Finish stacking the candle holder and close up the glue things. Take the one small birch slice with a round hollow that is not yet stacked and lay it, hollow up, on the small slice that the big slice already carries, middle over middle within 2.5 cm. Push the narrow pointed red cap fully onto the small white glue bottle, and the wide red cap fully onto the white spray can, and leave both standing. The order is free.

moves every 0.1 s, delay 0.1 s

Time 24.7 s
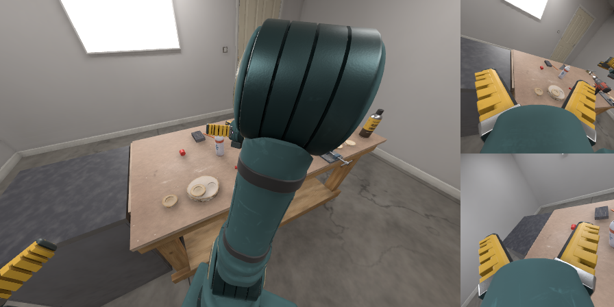C540 R488570370412507547547536581087e514512285 L403578274486507599596475516087e444516176

hold
R494506501500500499500
R485515504500499497500
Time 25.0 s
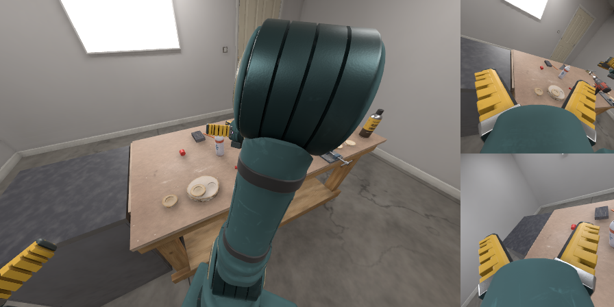C540 R488570370412507548547536581087e514512285 L403578274486507599596475516087e444516176

R474525507500499493500
R466532510500499490500
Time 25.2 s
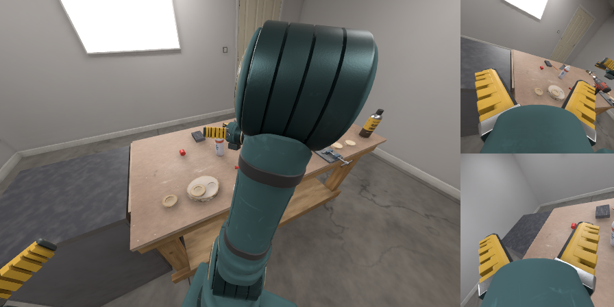C540 R484574371412510547547534581087e514512287 L403578274486507599596475516087e444516176

R461537509500498488500
R460540507500497486500
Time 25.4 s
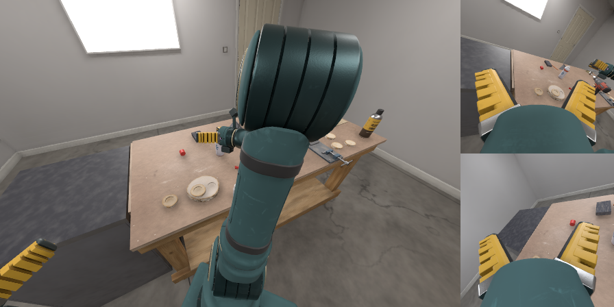C540 R476581373413516546549530582087e514512291 L403578274486507599596475516087e444516176

R460542504500496484500
R461543500500496483500
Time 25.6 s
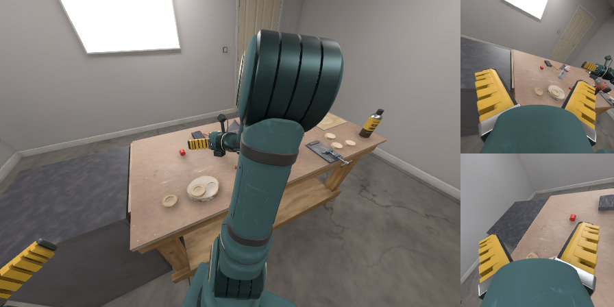C540 R468590375414525544550525583087e514514297 L403578274486507599596475516087e444516175

R462545495500495483500
R465545489500494483500
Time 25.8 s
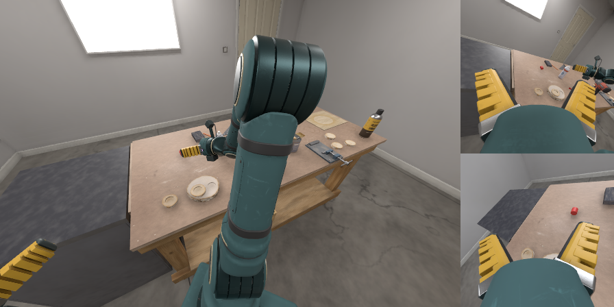C540 R462597375415533542549521584087e514515302 L403578274486507599596475516087e444516175

R467546481500494482500
R472543475499494483500
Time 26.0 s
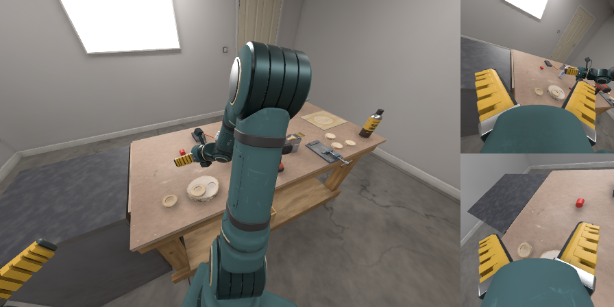C540 R452609372419546537547513587087e513517308 L403578274486507599596475516087e444516175

R475543468499494483500
R479542465499494485500
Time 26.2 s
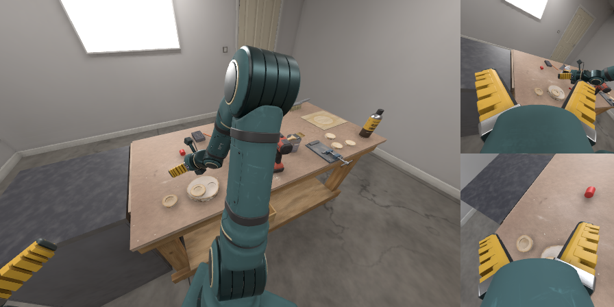C540 R447618366424556533545508589087e511519313 L403578274486507599596475516087e444516176

R481541466499494487500
R482539470499494488500
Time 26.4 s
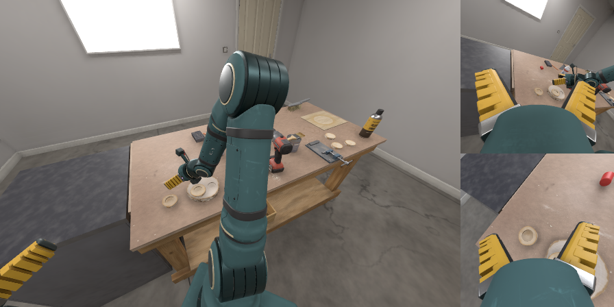C540 R442627359429563530541504591087e509521317 L403578274486507599596475516087e444516176

R483536476499495490500
R485533483499496493500
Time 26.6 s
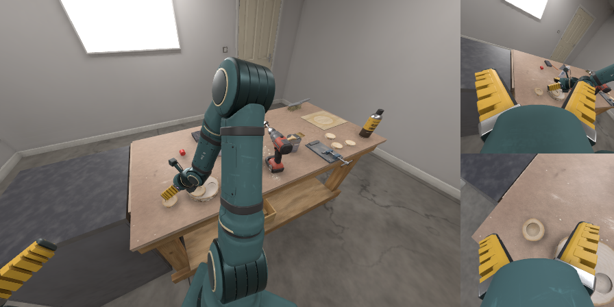C540 R438635353433569526538502593087e505524323 L403578274486507599596475516087e444516175

R487529491500498495500
R490522499500499498500e485517520
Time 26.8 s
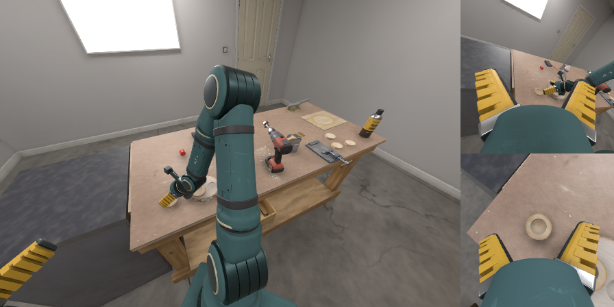C540 R435642350435572524535501594087e500528329 L403578274486507599596475516087e444516175

R493514501e492513515
hold
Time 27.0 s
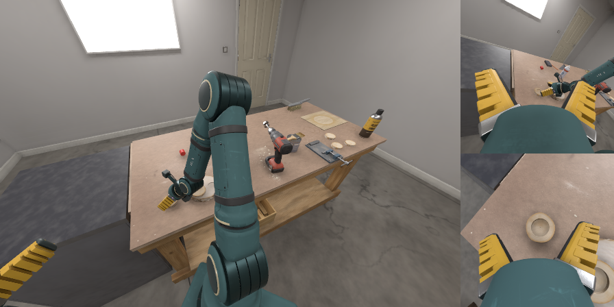C540 R434645349436573524535500594087e497531333 L403578274486507599596475516087e444516175

hold
R500500500
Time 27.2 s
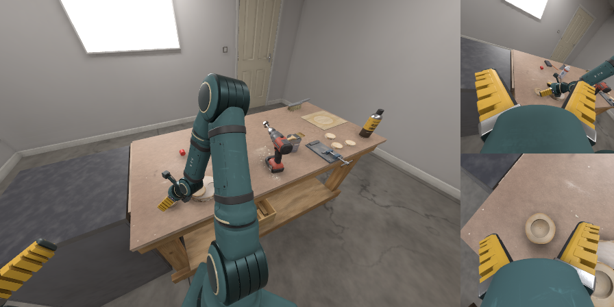C540 R433647350436573524535500594087e496533335 L403578274486507599596475516087e444516175

hold
R498505502
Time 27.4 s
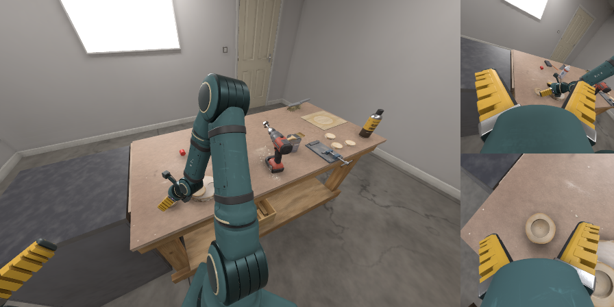C540 R433647350436573524535500594087e496533335 L403578274486507599596475516087e444516176

R495512503
R492517504
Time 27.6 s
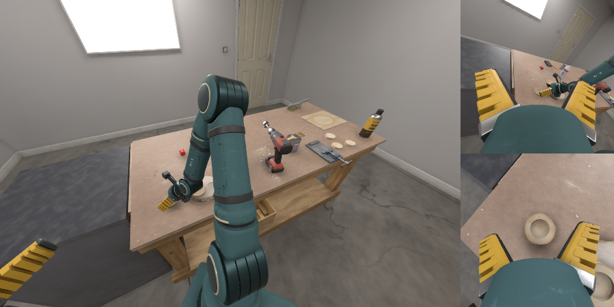C540 R433647350436573524535500594087e495533336 L403578274486507599596475516087e444516176

R491520505e481515512
R492519505
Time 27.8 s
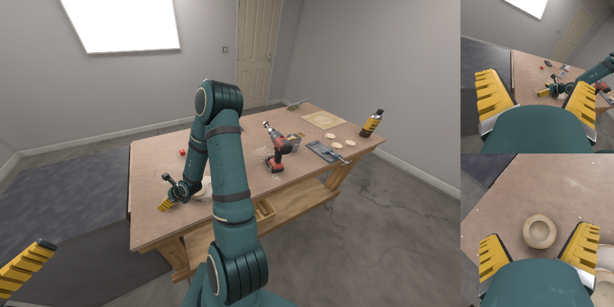C540 R431652351436573524535500594087e493536338 L403578274486507599596475516087e444516176

R492516504
R494513502
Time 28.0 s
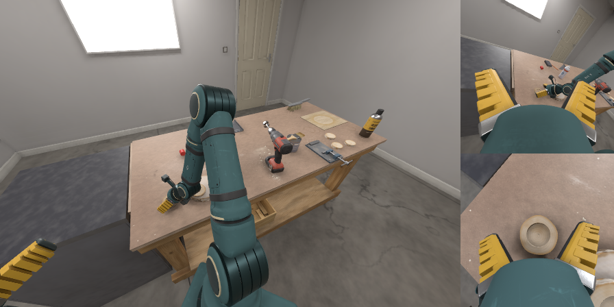C540 R429656352436573524535500594087e489540341 L403578274486507599596475516087e444516175

R495510502
R497506501
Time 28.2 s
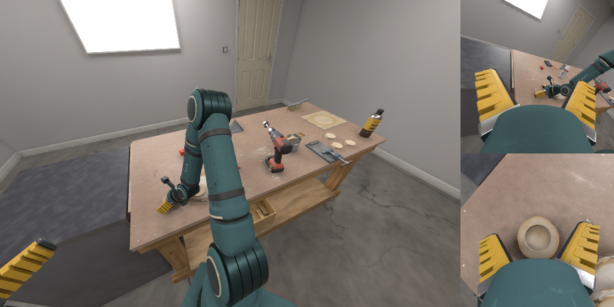C540 R428658353436573524535500594087e486542343 L403578274486507599596475516087e444516175

hold
R500500500500500499500
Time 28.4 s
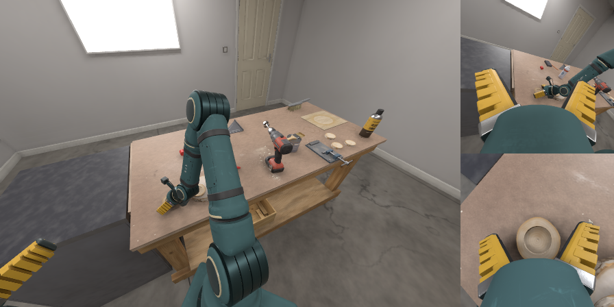C540 R427659353436573524535500594087e485544343 L403578274486507599596475516087e444516175

hold
R500500500
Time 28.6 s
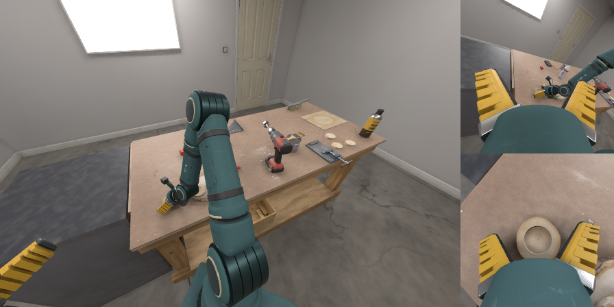C540 R427659353436573524535500594087e485544343 L403578274486507599596475516087e444516175

R500500500500500500472
hold
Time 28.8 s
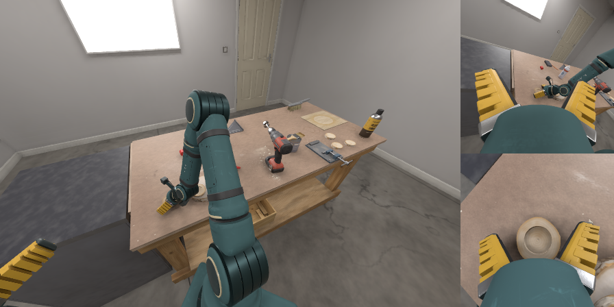C540 R427659353436574524535500594087e485543343 L403578274486507599596475516087e444516175

hold
hold
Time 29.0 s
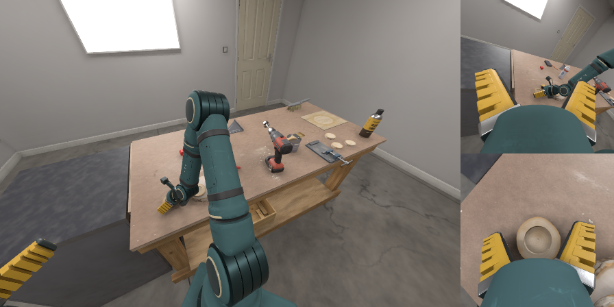C540 R427659353436573524535500594074e485543343 L403578274486507599596475516087e444516175

hold
hold
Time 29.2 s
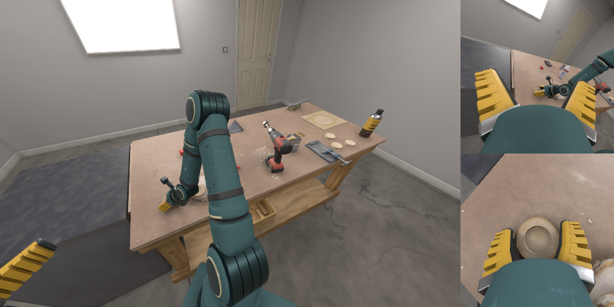C540 R427659353436573524535500594063e485543343 L403578274486507599596475516087e444516176

hold
R500502501500500500495
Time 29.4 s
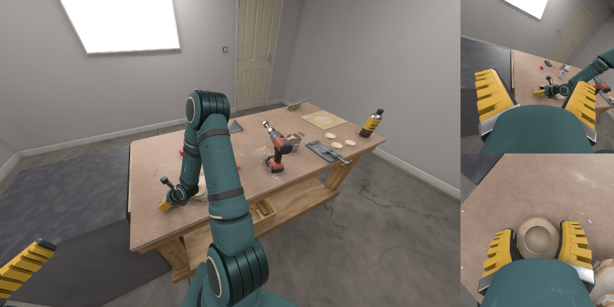C540 R427659353436573524535500594063e485543343 L403578274486507599596475516087e444516176

hold
R500500501
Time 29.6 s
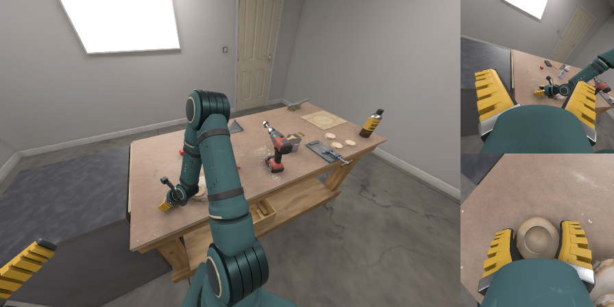C540 R427659353436573524535500594063e485543343 L403578274486507599596475516087e444516176

R500499501e495497496
R500497500e494495495
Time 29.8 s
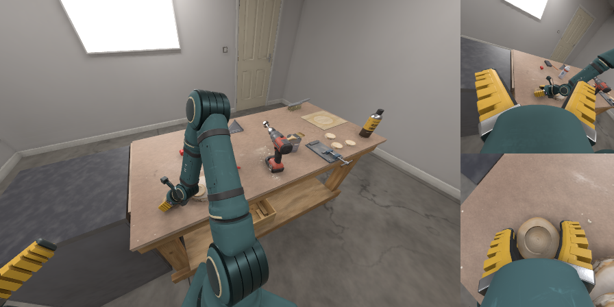C540 R427659353436573524535500594063e485543343 L403578274486507599596475516087e444516175

R499495499
R500493500
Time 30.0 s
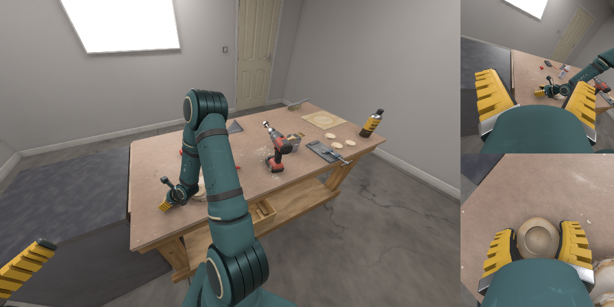C540 R427658353436573524535500594063e484542342 L403578274486507599596475516087e444516176

R502489500
R505483499
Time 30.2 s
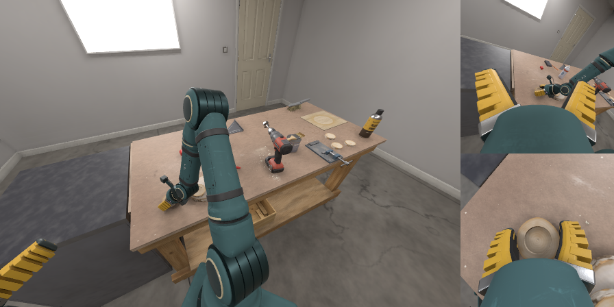C540 R427657353436573524535500594063e484541341 L403578274486507599596475516087e444516176

R514473502500497500500
R523467506500494500500
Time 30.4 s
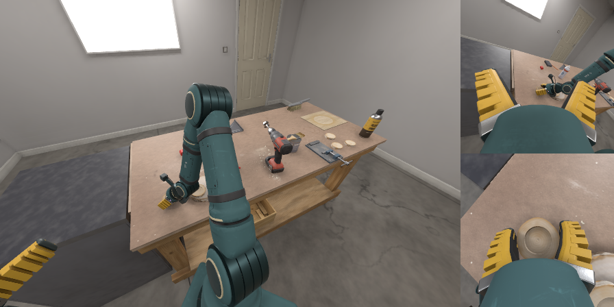C540 R429653353436573523535500594063e487538339 L403578274486507599596475516087e444516176

R529472509500492500500
R531482510500491500500
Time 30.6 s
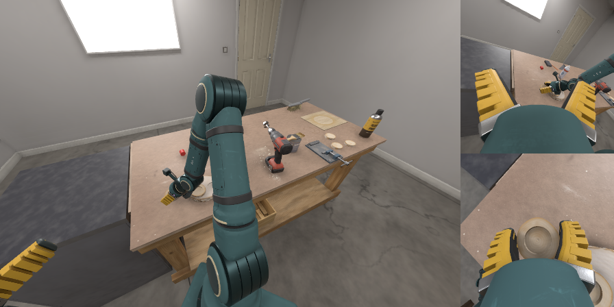C540 R433647354436573521531500595063e494533335 L403578274486507599596475515087e444516176

R532488511499491500500
R533491512499491500500
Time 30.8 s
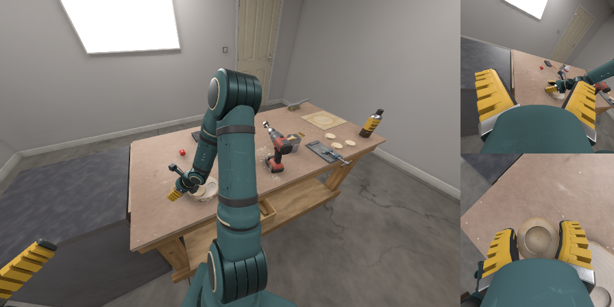C540 R439643356434573517525500597062e501530332 L403578274486507599596475515087e444516176

R536493513500490500500
R536497512500490500500
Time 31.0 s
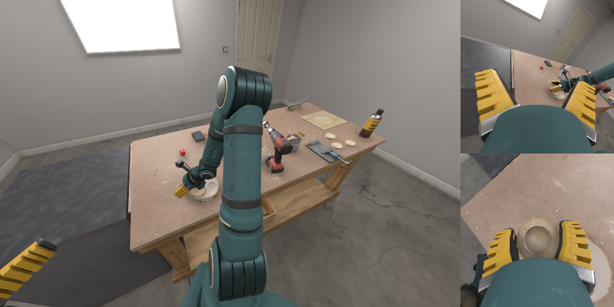C540 R448640359433573512517500598062e506528330 L403578274486507599596475515087e444516176

R531503510500492500500
R522510508500495500500
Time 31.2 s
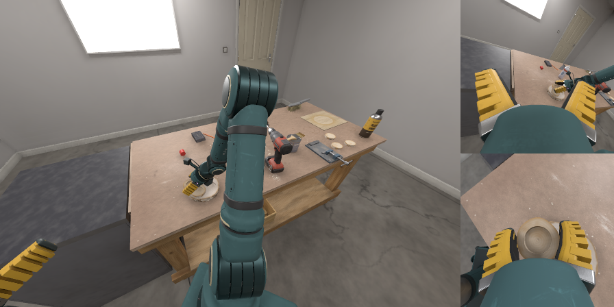C540 R455640361432573507511500599062e509528328 L403578274486507599596475515087e444516176

R511515504
R503516501500499500500
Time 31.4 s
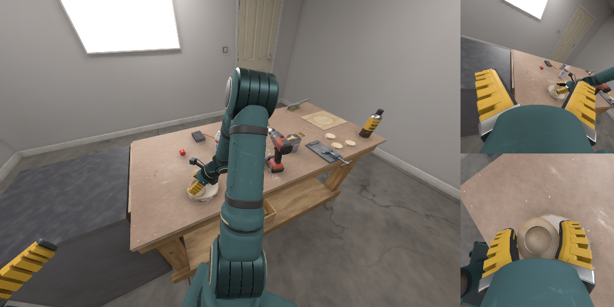C540 R459642363432573505508500600062e510529330 L403578274486507599596475516087e444516176

R501514500
R500512500
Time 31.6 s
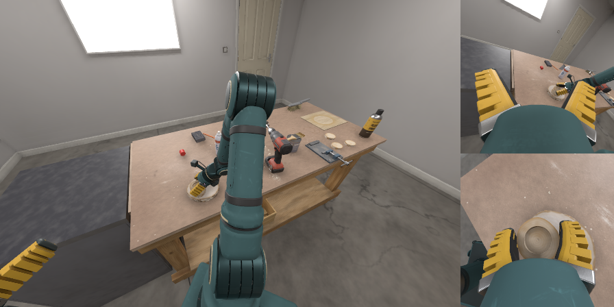C540 R460646363432573505507500600062e510531333 L403578274486507599596475516087e444516176

R500510500
R500507500
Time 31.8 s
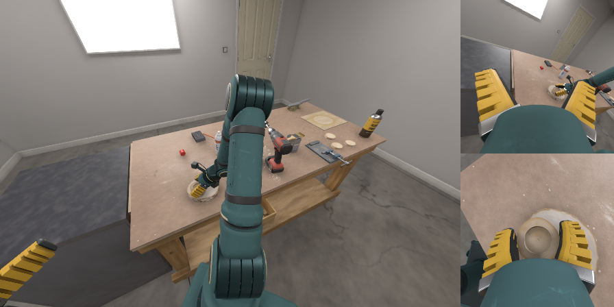C540 R460648363432573505507500600062e510533335 L403578274486507599596475516087e444516176

R500505500
R500504499
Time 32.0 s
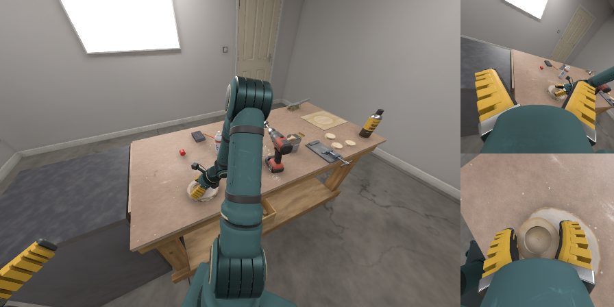C540 R460649363432573505507500600062e510534336 L403578274486507599596475516087e444516176

R500503500
hold
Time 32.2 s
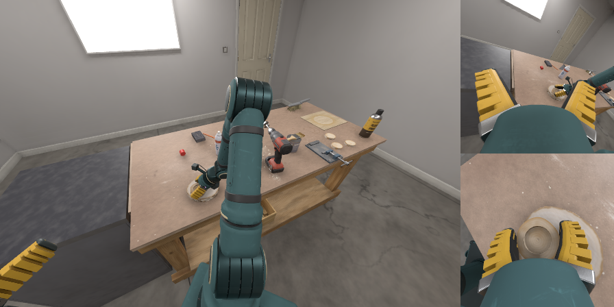C540 R460650363432573505508500600063e510535337 L403578274486507599596475516087e444516176

hold
R500501500500500500518
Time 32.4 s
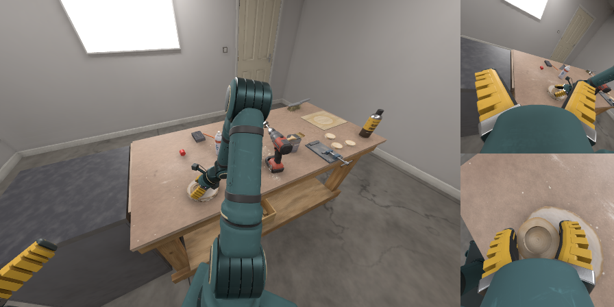C540 R460650363432573505508500600062e510535337 L403578274486507599596475516087e444516176

hold
hold
